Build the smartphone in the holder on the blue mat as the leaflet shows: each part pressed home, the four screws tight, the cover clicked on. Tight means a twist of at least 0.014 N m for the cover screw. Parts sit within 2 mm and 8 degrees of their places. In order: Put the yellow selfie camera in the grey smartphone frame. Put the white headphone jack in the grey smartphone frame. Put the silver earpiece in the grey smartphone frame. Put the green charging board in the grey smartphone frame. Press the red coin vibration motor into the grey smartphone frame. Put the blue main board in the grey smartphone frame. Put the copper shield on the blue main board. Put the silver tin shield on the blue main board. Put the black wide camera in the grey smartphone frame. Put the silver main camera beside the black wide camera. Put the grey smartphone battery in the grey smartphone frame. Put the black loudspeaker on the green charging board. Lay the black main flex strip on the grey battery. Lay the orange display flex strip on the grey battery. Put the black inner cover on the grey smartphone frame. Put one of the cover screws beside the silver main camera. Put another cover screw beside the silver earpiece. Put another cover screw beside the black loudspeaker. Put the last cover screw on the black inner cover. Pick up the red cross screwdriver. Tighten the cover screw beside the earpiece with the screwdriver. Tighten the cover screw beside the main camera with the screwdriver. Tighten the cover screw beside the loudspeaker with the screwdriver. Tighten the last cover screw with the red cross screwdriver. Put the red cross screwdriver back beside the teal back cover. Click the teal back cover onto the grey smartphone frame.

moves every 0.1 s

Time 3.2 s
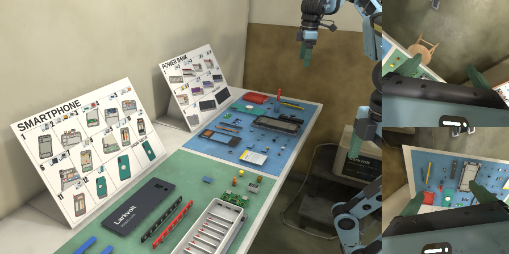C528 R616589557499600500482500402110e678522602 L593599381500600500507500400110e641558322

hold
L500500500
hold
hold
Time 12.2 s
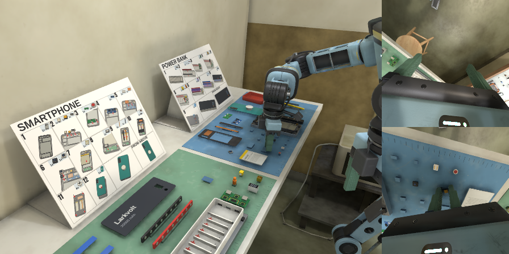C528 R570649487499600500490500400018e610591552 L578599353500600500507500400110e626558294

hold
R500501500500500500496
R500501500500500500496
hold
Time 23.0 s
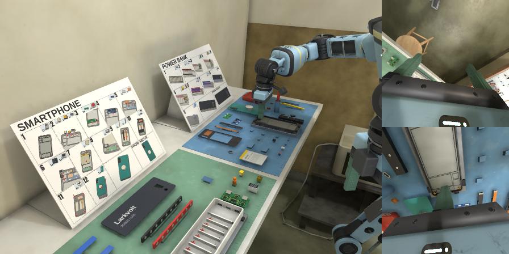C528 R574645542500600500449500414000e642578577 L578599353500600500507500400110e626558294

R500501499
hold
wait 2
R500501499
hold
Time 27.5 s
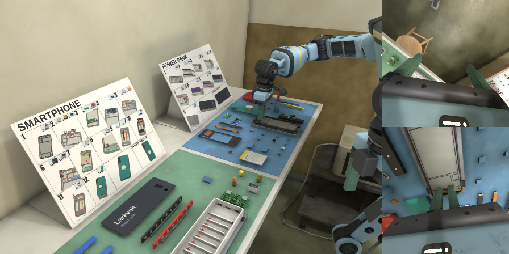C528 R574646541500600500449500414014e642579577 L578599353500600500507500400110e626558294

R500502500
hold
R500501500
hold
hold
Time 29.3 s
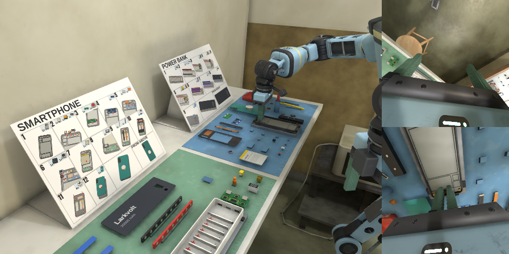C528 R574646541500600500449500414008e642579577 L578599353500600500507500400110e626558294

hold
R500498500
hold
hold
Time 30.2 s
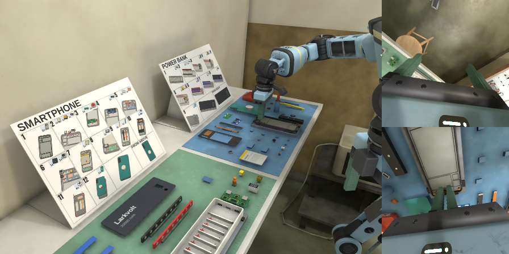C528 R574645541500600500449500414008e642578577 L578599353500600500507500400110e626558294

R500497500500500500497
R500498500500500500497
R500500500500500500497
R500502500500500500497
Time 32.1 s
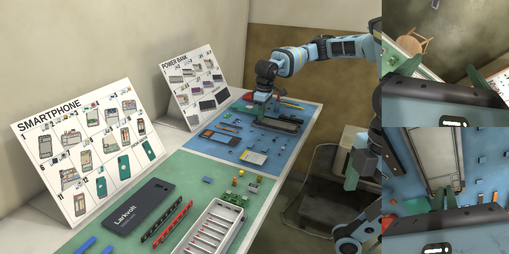C528 R574646541500600500449500414008e642579577 L578599353500600500507500400110e626558294

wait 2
R500501500500500500497
R500501500500500500497
R500500500500500500497
R500500500500500500497
R500500501500500500497
R500500501500500500497
R500500500500500500497
R500500500500500500497
R500500500500500500497
R500500500500500500497
R500500500500500500497
R499500500500500500497
R499501500500500500497
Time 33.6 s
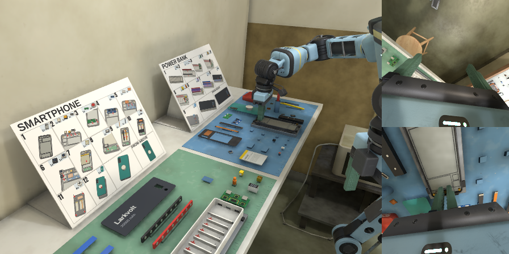C528 R574646541500600500449500414008e641579577 L578599353500600500507500400110e626558294

R499501500500500500497
hold
R500501500
hold
R500501500500500500497
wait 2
R500502500
R500502500500500500497
R500503500
R501504500500500500497
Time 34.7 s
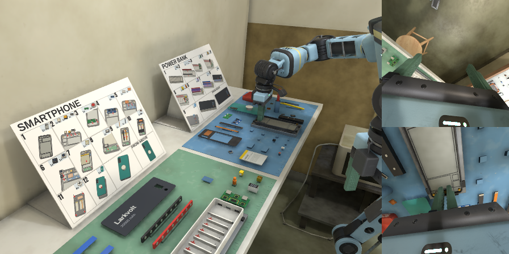C528 R574646541500600501448500414008e641579577 L578599353500600500507500400110e626558294

R501506500
R501507501
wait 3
R501506500
R500505500
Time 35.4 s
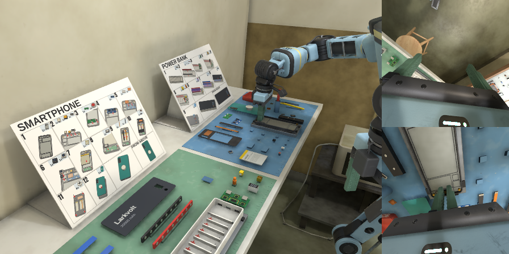C528 R574646541499600501448500414008e642579577 L578599353500600500507500400110e626558294

R500504500
R500502500500500500497
R500502500500500500497
R500501500
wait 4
R500501500500500500509
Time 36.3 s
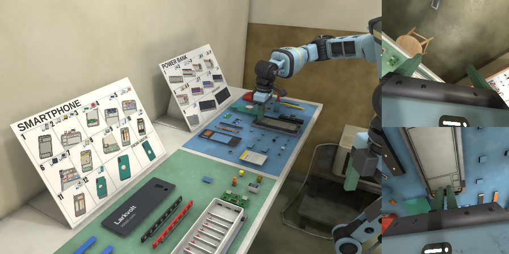C528 R574646541499600501448500414008e641579577 L578599353500600500507500400110e626558294

R501500500
hold
R500500500
R500499500500500500509
hold
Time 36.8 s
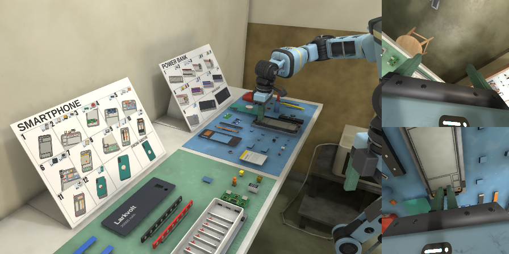C528 R574646541499600501448500414009e642579577 L578599353500600500507500400110e626558294

hold
hold
R500500500500500500514
R499500500500500500503
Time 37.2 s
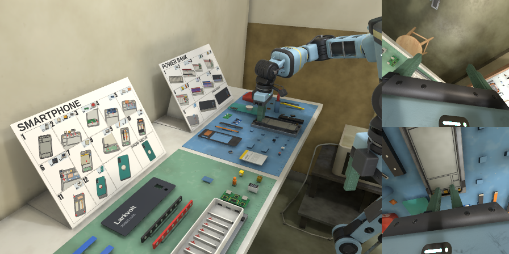C528 R574646541499600501448500414023e642579577 L578599353500600500507500400110e626558294

hold
R500500500
hold
hold
R500500500500500499488
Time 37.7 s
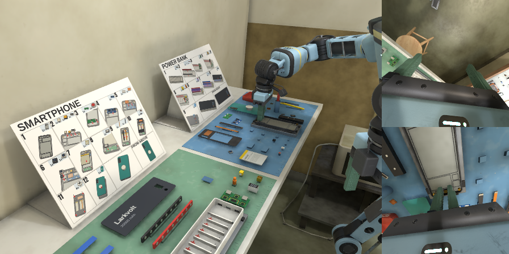C528 R574646541499600501448500414009e642579577 L578599353500600500507500400110e626558294

hold
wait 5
R500501500
R500502500
R500503500
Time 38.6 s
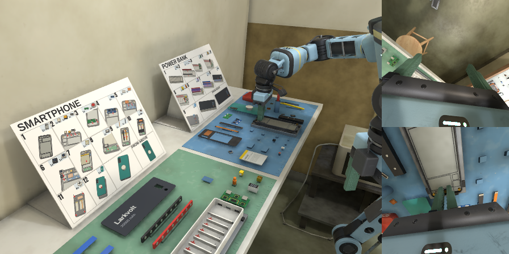C528 R574646541500600501448501414008e641579577 L578599353500600500507500400110e626558294

R500504500
R500506500
R501507500
R501509500
R501510500
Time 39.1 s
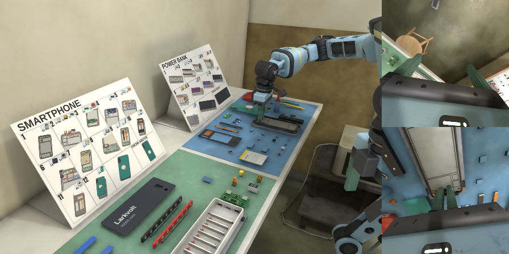C528 R574646541499600501448500414008e641579576 L578599353500600500507500400110e626558294

R501511500
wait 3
R501509500
R501507500
R501504500
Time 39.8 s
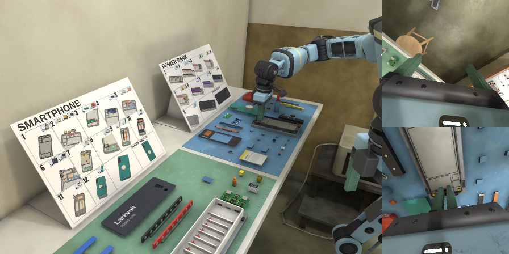C528 R574646541499600501448500414008e641579576 L578599353500600500507500400110e626558294

R500502500
R500500500
hold
hold
R500500500500500500514
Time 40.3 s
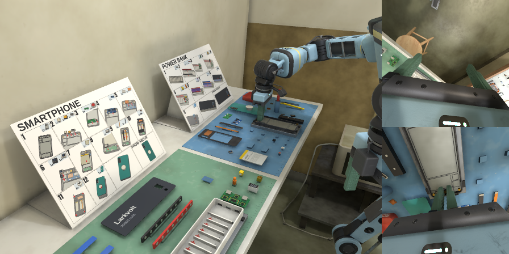C528 R574646541500600501448501414008e641579576 L578599353500600500507500400110e626558294

R500500500500500500505
hold
hold
R501500500
R501499500
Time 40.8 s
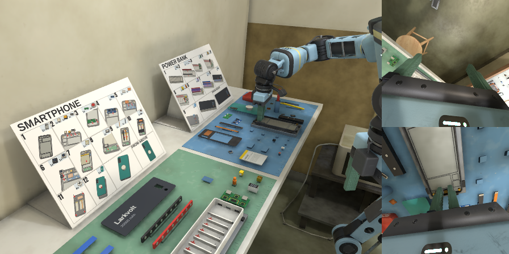C528 R574646541500600501448501414013e641579576 L578599353500600500507500400110e626558294

R500498500
R500497500
R500497500
hold
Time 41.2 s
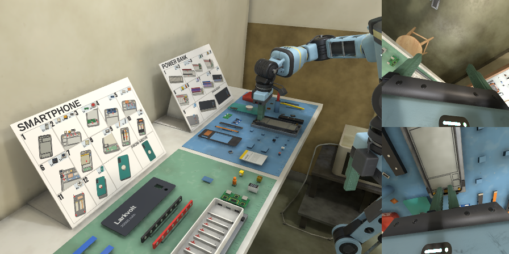C528 R574645541500600501448501414013e641579577 L578599353500600500507500400110e626558294

hold
R500501500500500500487
hold
hold
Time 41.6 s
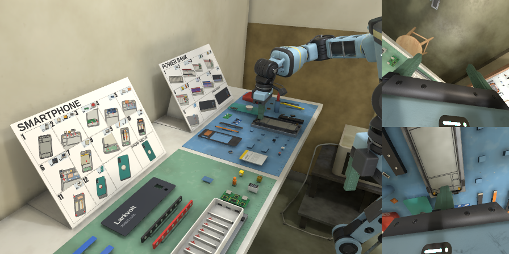C528 R574645541500600501448501414000e641579577 L578599353500600500507500400110e626558294

R500500500
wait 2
R500501500
hold
R500502500e499497501
R499503500
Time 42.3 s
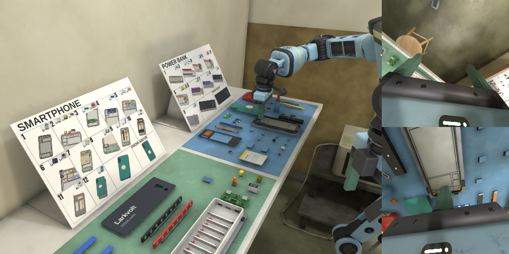C528 R574646541500600501448501414000e641578577 L578599353500600500507500400110e626558294

R500504501
R500505501
R501508501
R500509500
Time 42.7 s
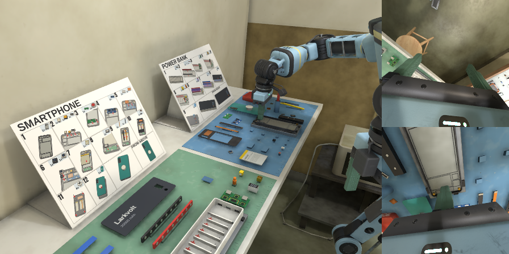C528 R574646541499600501448500414000e641578577 L578599353500600500507500400110e626558294

R500511500
R500512501
R500513501
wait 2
R500511501
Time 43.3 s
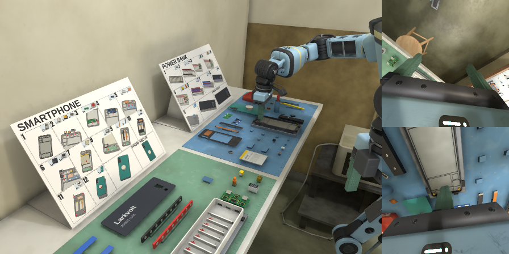C528 R574646541499600501448501414000e641578577 L578599352500600500507500400110e626558294

R500508501
R500505500
R500502500
R500501500
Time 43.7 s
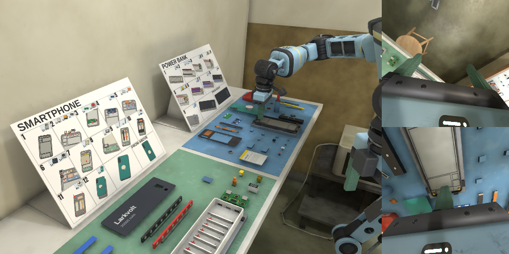C528 R574646541500600501448501414000e641578577 L578599353500600500507500400110e626558294

R500499500500500500514
R500499500500500500513
hold
hold
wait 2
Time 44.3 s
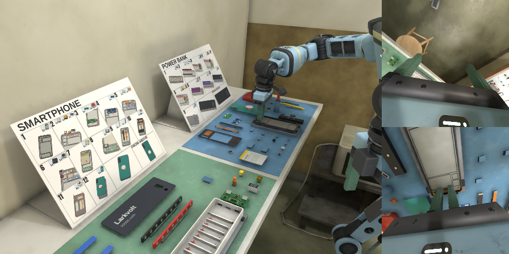C528 R574645541500600501448501414013e641578577 L578599353500600500507500400110e626558294

R500502500
hold
R501502500
hold
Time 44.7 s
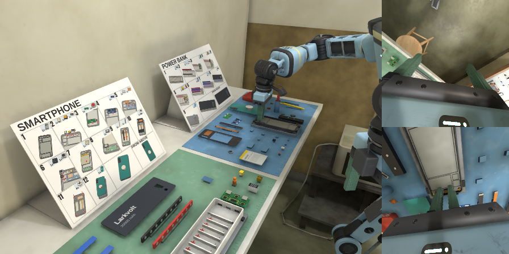C528 R574646541500600501448501414013e641578577 L578599353500600500507500400110e626558294

hold
hold
R500500500500500500497
R500500500500500500496
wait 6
R500499500
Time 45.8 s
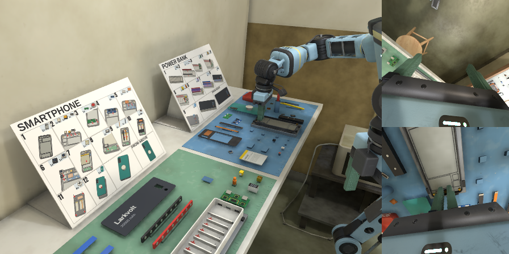C528 R574646541500600501448501414009e641578577 L578599353500600500507500400110e626558294

hold
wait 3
R500501500
hold
R500501500500500500506
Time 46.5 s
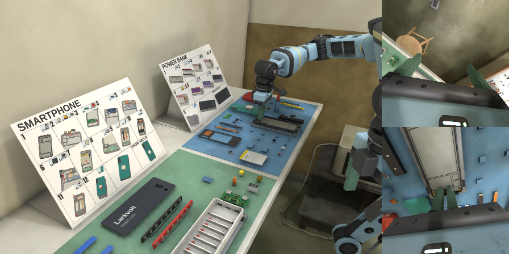C528 R574646541500600501448501414009e641578577 L578599353500600500507500400110e626558294

hold
hold
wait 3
R500498500
R499494500500500500503
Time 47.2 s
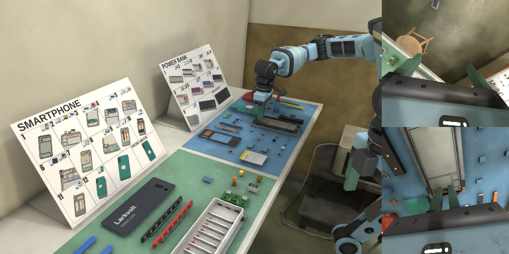C528 R574645541500600501448501414015e641578577 L578599353500600500507500400110e626558294

R500488499
R501484496
R502486487
R504490477
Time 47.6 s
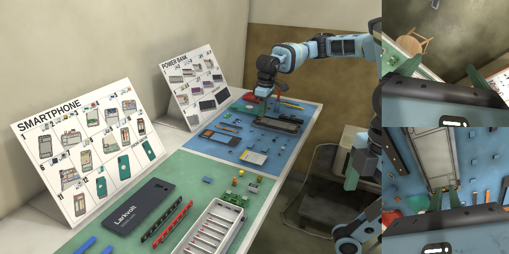C528 R575640537500600501448501414018e641577577 L578599353500600500507500400110e626558294

R506495467
R508498462
R509501461
R508501460
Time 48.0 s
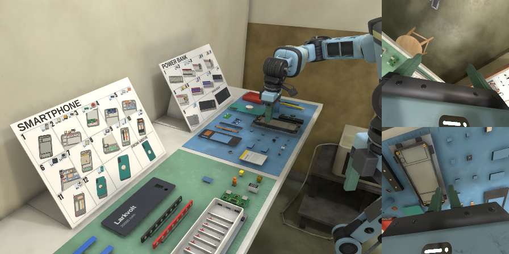C528 R578639521500600501448501414018e635580574 L578599353500600500507500400110e626558294

R508500460499500500500
R509499460
R509500460e478507485
R508501460
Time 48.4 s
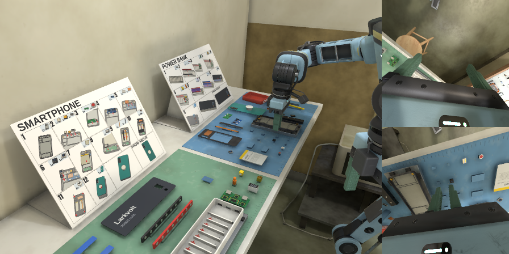C528 R582639503500600500448500414018e626584568 L578599353500600500507500400110e626558294

R506499460
R506500461
R506507467
R505515476
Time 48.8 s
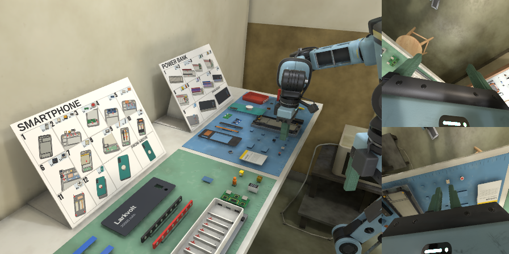C528 R584641488500600500448500414018e616588559 L578599353500600500507500400110e626558294

R503519488
R502519497
R501514500
R500509501
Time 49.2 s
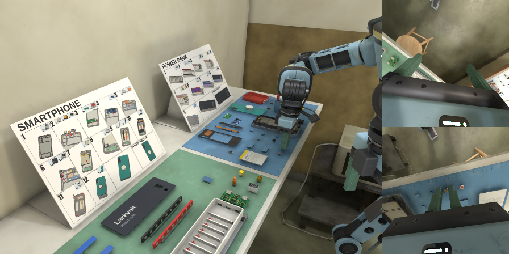C528 R585648486500600500448500414018e616593557 L578599353500600500507500400110e626558294

R499504500
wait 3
R500500500
R500501500
hold
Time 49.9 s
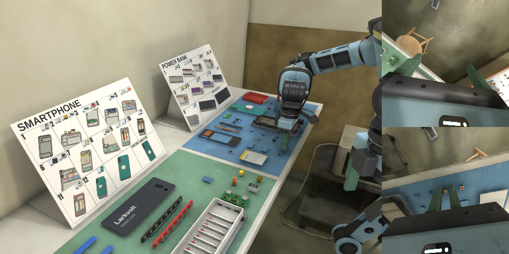C528 R585648486500600500448500414018e616593557 L578599353500600500507500400110e626558294

R500501500
hold
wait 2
R500500500500500500497
hold
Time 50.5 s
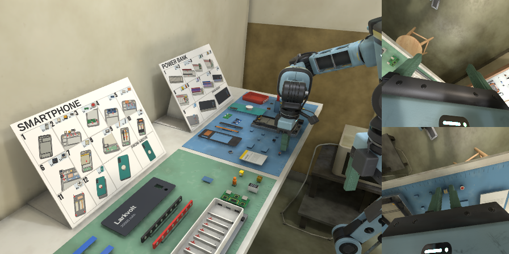C528 R585649486500600500448500414016e616593557 L578599353500600500507500400110e626558294

R500500500500500500497
hold
R500500500500500500497
hold
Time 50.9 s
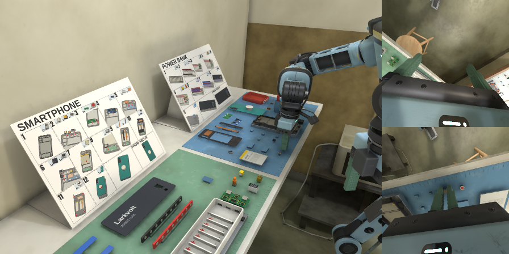C528 R585649486500600500448500414010e616593557 L578599353500600500507500400110e626558294

R500500500500500500497
hold
hold
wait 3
R500498500
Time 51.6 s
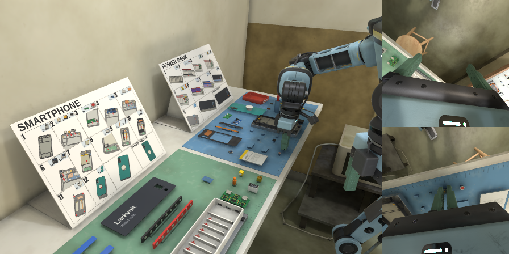C528 R585649486500600500448500414009e616593557 L578599353500600500507500400110e626558294

R500494500
R500489501
R499484502
R498481507
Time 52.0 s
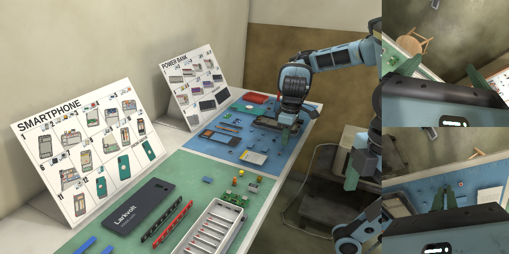C528 R584643487500600500448500414009e616591557 L578599353500600500507500400110e626558294

R497482515
R494488526
R493496535
R491499539
